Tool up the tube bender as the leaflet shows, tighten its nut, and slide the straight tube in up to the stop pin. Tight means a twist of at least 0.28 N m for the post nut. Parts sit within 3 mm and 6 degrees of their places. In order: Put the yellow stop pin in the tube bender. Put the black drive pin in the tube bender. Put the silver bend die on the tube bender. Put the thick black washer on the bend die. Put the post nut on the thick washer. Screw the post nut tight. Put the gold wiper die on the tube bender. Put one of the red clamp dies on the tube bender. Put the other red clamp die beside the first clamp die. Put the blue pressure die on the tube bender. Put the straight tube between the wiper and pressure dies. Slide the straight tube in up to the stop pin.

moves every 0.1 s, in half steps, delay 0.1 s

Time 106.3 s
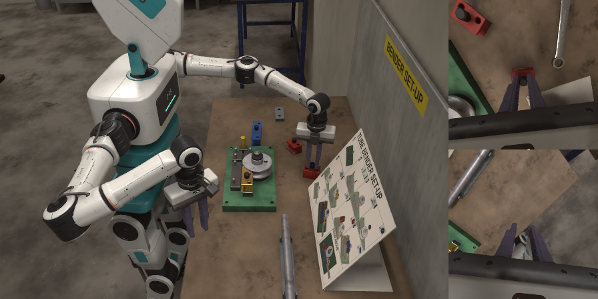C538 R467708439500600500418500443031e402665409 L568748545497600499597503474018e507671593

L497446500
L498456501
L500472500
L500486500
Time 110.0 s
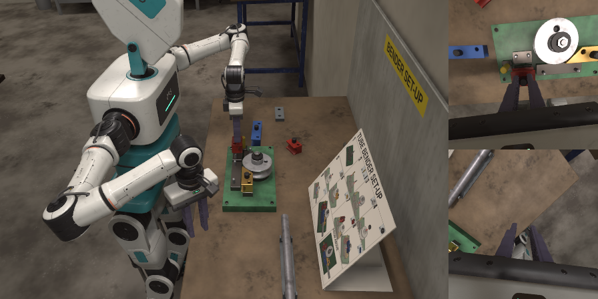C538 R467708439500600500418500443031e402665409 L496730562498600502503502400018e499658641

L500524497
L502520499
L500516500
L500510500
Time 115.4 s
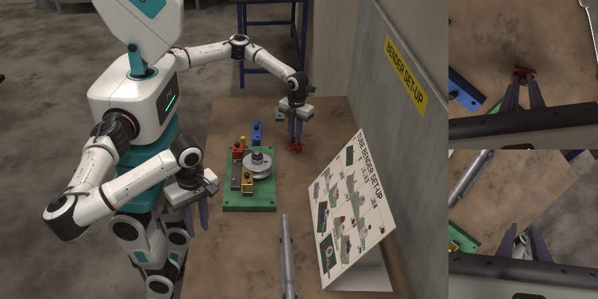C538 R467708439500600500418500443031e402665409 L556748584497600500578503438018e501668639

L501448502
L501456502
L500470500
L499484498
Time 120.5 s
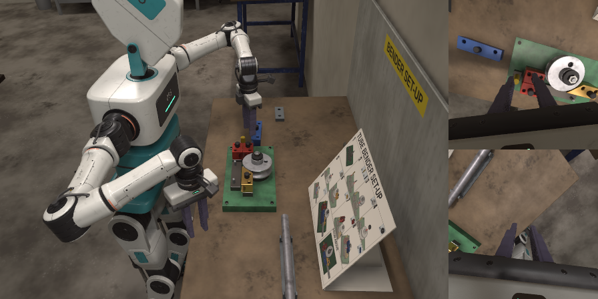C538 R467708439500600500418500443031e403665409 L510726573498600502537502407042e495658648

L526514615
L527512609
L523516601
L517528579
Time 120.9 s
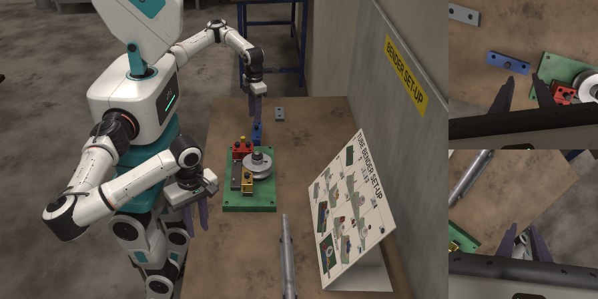C538 R467708439500600500418500443031e402665409 L516729598498600501537502407042e479662665

L508540553
L504538526
L501528509
L500514503
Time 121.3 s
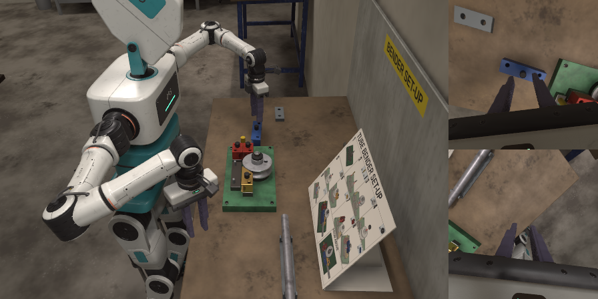C538 R467708439500600500418500443031e402665409 L518737608498600502537502407042e472665671

L500504500
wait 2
L500500500
L500502500
L500516500
L499530498
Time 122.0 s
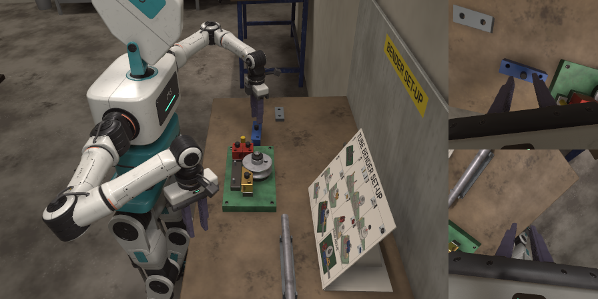C538 R467708439500600500418500443031e402665409 L518738608498600502537503407042e472666671

L497540500
L497544500
L500538500
L500526500
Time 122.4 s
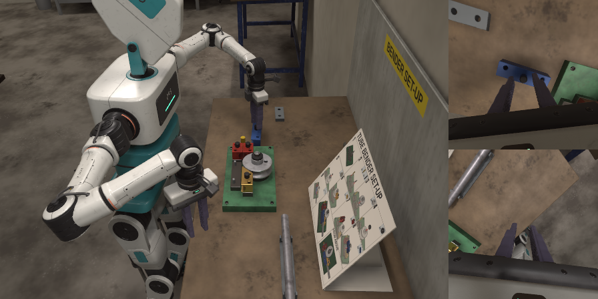C538 R467708439500600500418500443031e402665409 L518747608498600502537503407042e472668671

L500512500
hold
hold
L500500500498500501460
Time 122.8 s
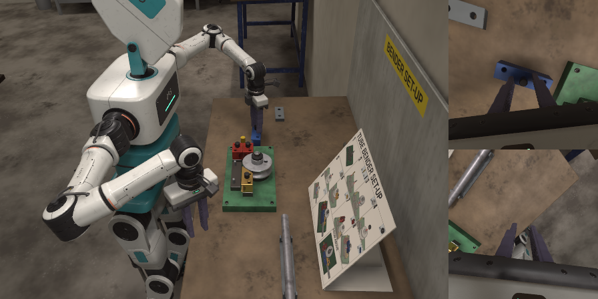C538 R467708439500600500418500443031e402665409 L518750608498600502537503407042e472669671

L500500500498500501460
L500500500500500500460
hold
hold
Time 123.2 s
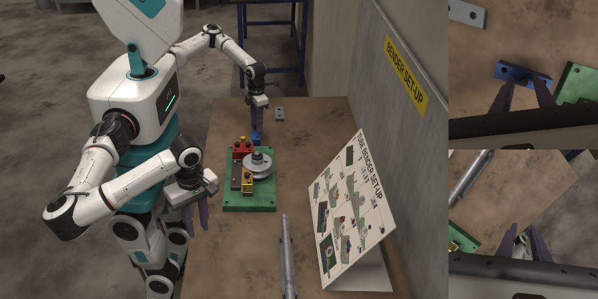C538 R467708439500600500418500443031e402665409 L518750608498600502537502407032e472669671

L500500500500500500479
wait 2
L500492500
L502478499
L502460499
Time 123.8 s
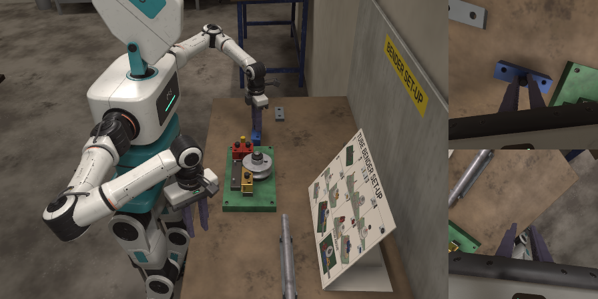C538 R467708439500600500418500443031e402665409 L518750608497600502537503407019e472669671

L503444498
L499440498
L499452498e496484501
L498472501e495490503
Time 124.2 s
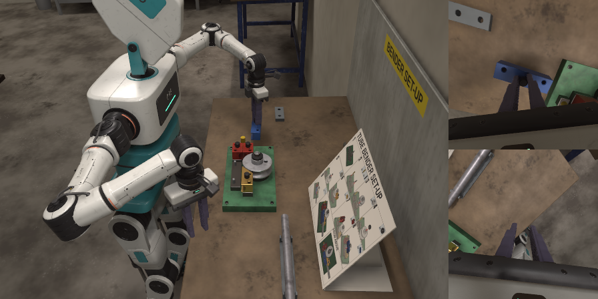C538 R467708439500600500418500443031e402665409 L518740608497600502537503407019e472667671

L498486501e497498502
Le498498501
hold
hold
hold
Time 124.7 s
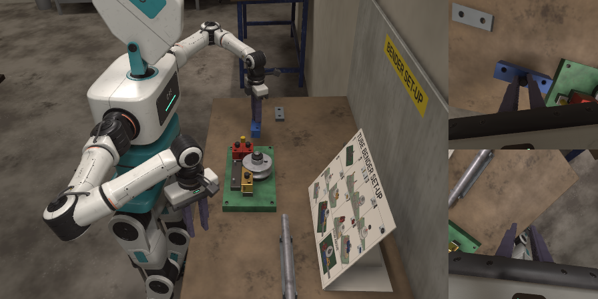C538 R467708439500600500418500443031e402665409 L518739608497600502537503407019e471666671

hold
L499490498
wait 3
L500480497500490500500
L500468497500478500500
L502450499499464498500
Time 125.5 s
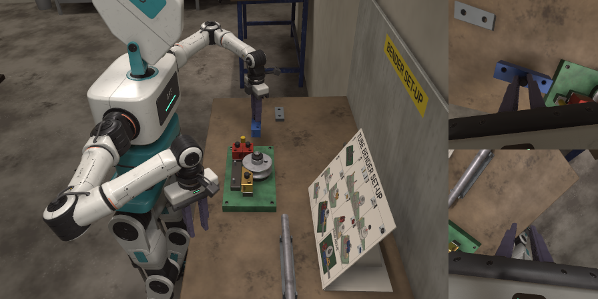C538 R467708439500600500418500443031e402665409 L518737608497600502542503409019e472665671

L498436501499450498500
L495430494499442498500
L489434488500436500500e507480493
L484446477500434500500e508480494
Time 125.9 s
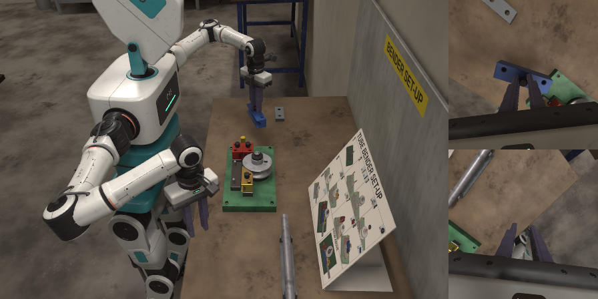C538 R467708439500600500418500443031e402665409 L518725608497600500574502432019e471663671

L479458468500434500500e513482491
L471476457500436500500e519486486
L467486447500434500500e524488483
L461490439500434500500e531484475
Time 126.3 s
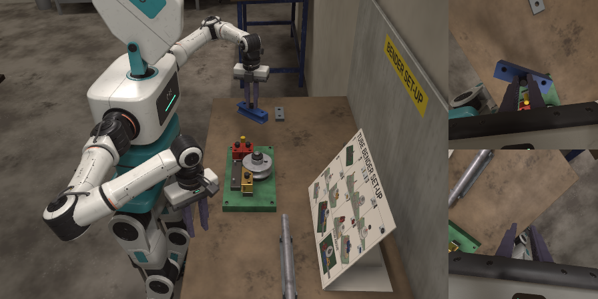C538 R467708439500600500418500443031e402665409 L514719602497600499597503477019e474660669

L459488436499434498500e533482471
L456488438500434500500e534478468
L457488440500434500500e535480467
L460490440498432501500e535478463
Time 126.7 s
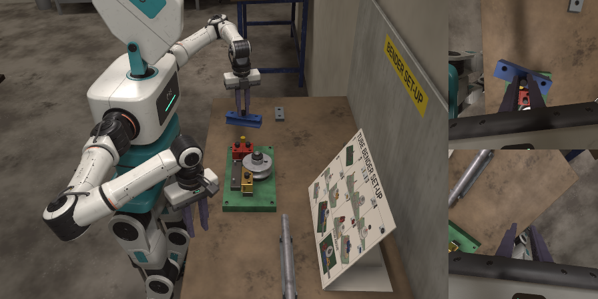C538 R467708439500600500418500443031e402665409 L505718591498600498596502527019e481656663

L465490437498432501500e537474456
L473490435500434500500e542472445
L481492432500434500500e542472438
L490494428499434498500e540474432
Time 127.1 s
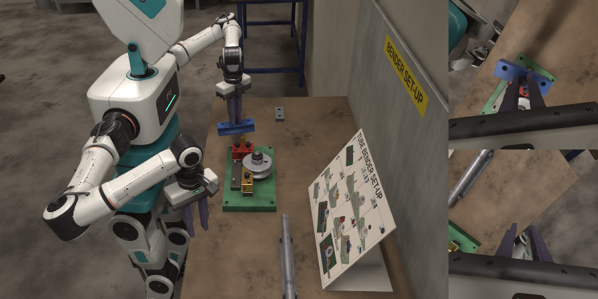C538 R467708439500600500418500443031e403665409 L497718578499600497571502571019e490651652

L496494426499434498500e536472427
L501492426500432500500e534476424
L502492427498432501500e526478427
L500492428499434498500e520476429
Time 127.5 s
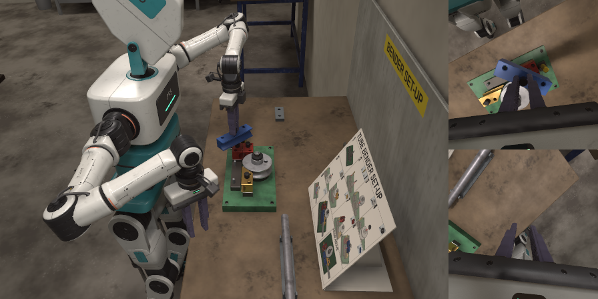C538 R467708439500600500418500443031e403665409 L495718563501600497526502596019e499646636

L500488428499434498500e515474425
L500486431500438500500e511476430
L503490436499442498500e507482438
L504508450499454498500e505492449
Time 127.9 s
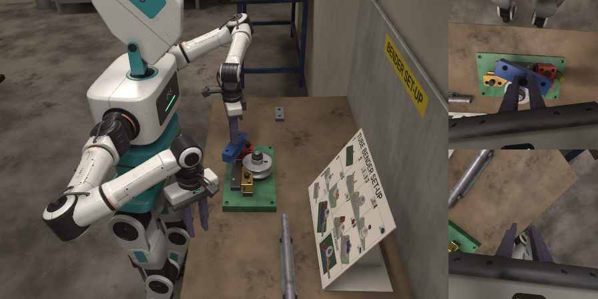C538 R467708439500600500418500443031e403664409 L493718547502600498478502598018e503641620

L502522464500468500500e506504461
L499524481498482501500e505508479
L498516494e503506493
L497506500e500502497
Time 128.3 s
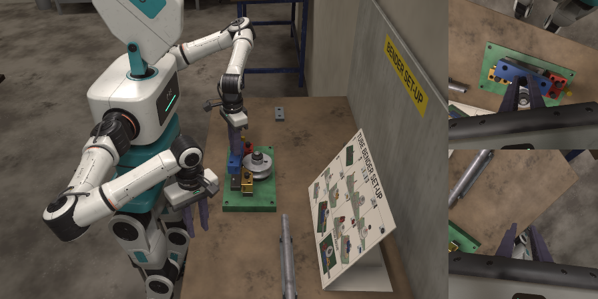C538 R467708439500600500418500443031e402665409 L493723540503600498458503591018e504642611

hold
hold
hold
L498496501500494500500
L497502502498488501500
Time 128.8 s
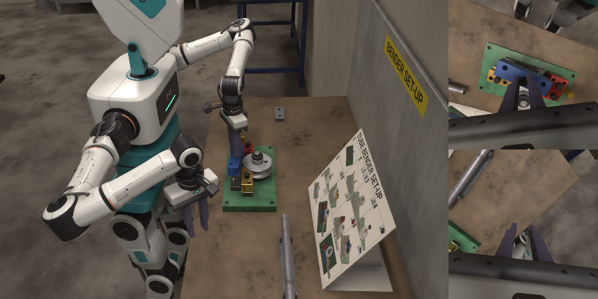C538 R467708439500600500418500443031e402664409 L493725540503600498458503591018e504643611

L498506501500486503500
L500508500500488503500
L500510500498492501500
L498514501
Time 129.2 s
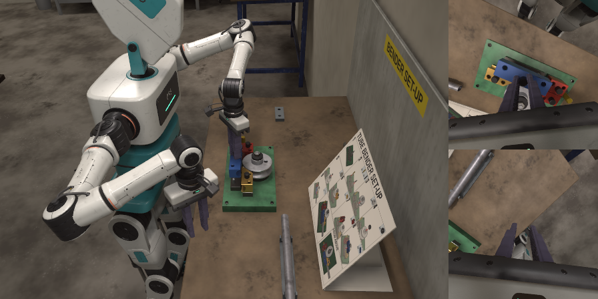C538 R467708439500600500418500443031e402664409 L492727540502600498450503586018e505644611

L498518501
L500520500
L500520500
L500518500
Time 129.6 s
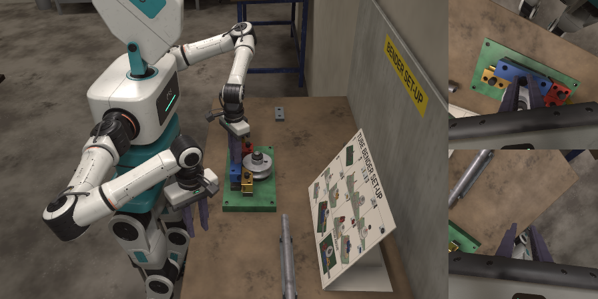C538 R467708439500600500418500443031e402664409 L492733540502600497448503586018e505647611

L500512500
L499506498
L499500498
hold
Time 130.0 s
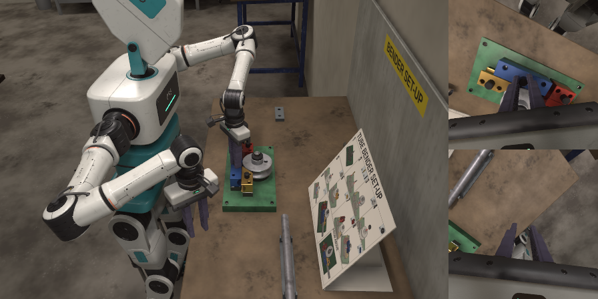C538 R467708439500600500418500443031e402664409 L492737540501600497449503586019e506649610

hold
R515508494500504500520 L500506500500500500515
R535516487500510500500 L500502500500500500512
R558526478500516500500 L499488498
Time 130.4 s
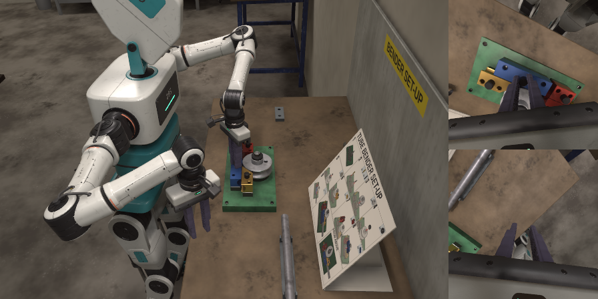C538 R469709438500600500416500445031e403664409 L493737540501600498448503586019e506649610

R577536470500520500500 L498466501
R587546467500524500500 L500436514
R594552470499526498500e573500509 L502430538
R598552472499526498500e574496514 L508446573
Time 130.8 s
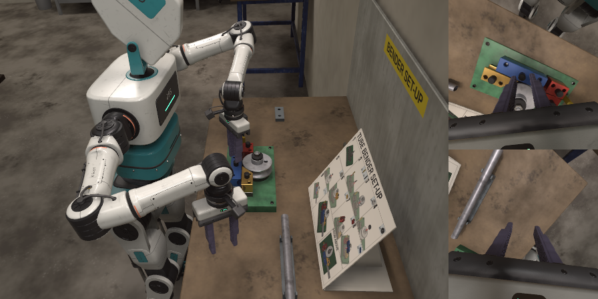C538 R487718432498600501409499459051e415665410 L492728542502600497448503586030e505646612

R598548469499526498500 L509468605
R598544464498526497500 L512484617
R596544463498528497500 L515488617503500500500e453506613
R594546462499526498500 L518488618e442510608
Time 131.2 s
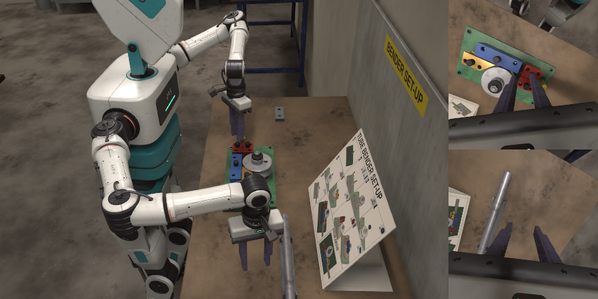C538 R508729425498600501402499478051e433665414 L495721564502600497448504586030e499644634

R589546466499524498500 L520486621e432520608
R576542472498520497500 L519486622503500500500e425528601
R559536480498514497500 L517486620
R535528487498508497500 L516484622
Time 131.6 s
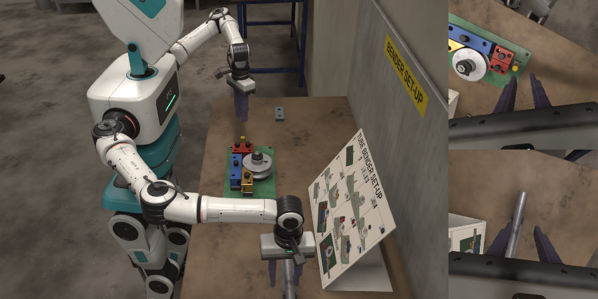C538 R526738419498600501400498495051e452668423 L500718590502600497448504586030e484648658

R515520494498504497500 L519480622
R505510497 L516480619
L515482610503500498500
L513486594
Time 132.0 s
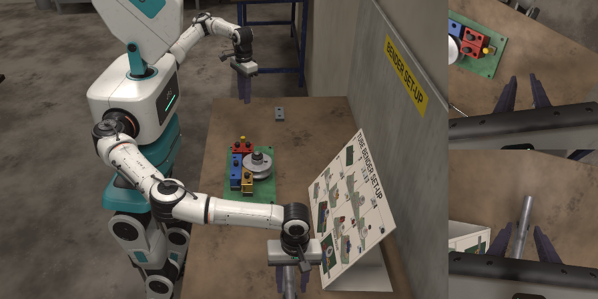C538 R530742417499600501400499498051e456671427 L503714616502600497448504586030e465657674

L511490573
L508494549
L504496529
L502498516
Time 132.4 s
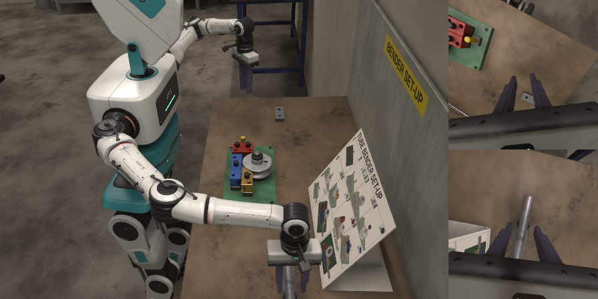C538 R530742417500600500400500498051e456671426 L505712630503600498449504586030e455663679

hold
hold
hold
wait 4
R500502514500502500500
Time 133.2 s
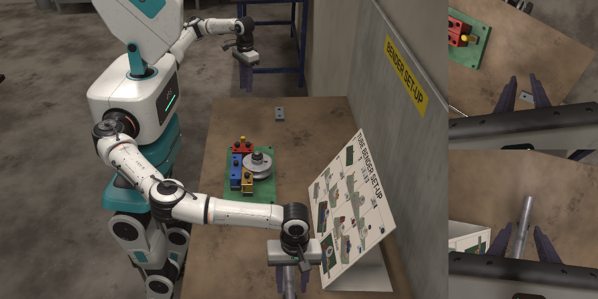C538 R530742417500600500400500498051e456671426 L505712631503600498448503586030e455663679

R502504533
R503506552500504500500
R503508566501506502500
R505516568501506502500
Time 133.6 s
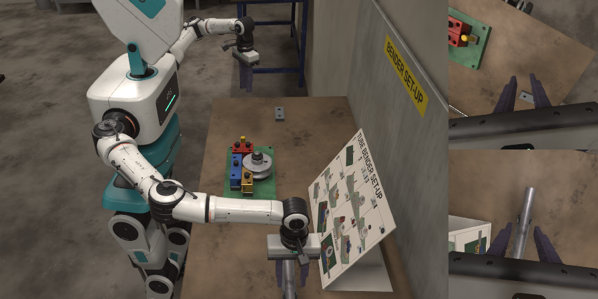C538 R530743424500600500400500500051e456671426 L505712631503600499448503586030e455663679

R502526558500504500500
R499534533500502500500
R498538511 L500500500
R498532501
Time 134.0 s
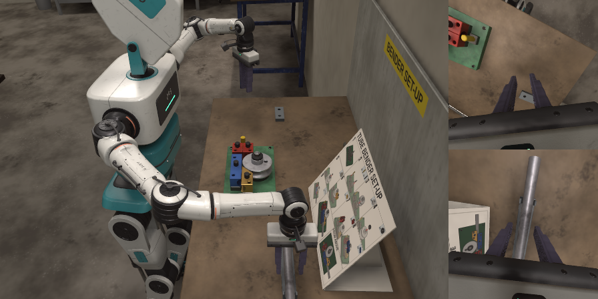C538 R531748436499600500400499503051e457673427 L505712631503600498448503586030e455663679

R499522498
hold
R500504500
hold
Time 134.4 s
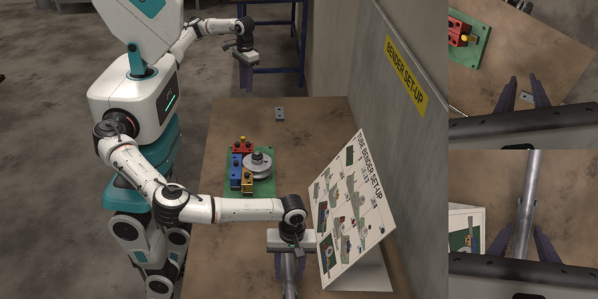C538 R530753436499600500400499503051e457675428 L505712631503600498448503586030e455663679

R500500500500500500460
R500498500500500500460
R499498498500500500460
R499500498500500500460
R500500500500500500473
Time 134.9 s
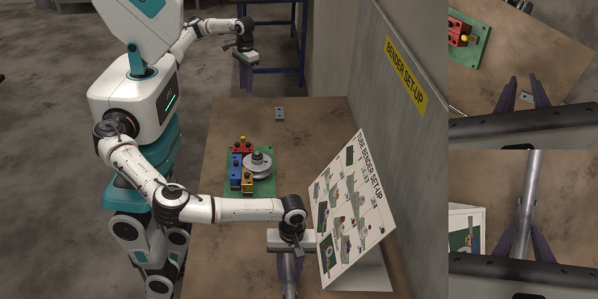C538 R530753436499600500400499503027e457675428 L505712631503600498448503586030e455663679

hold
R500494500
R500480503
R500462503
R500450500
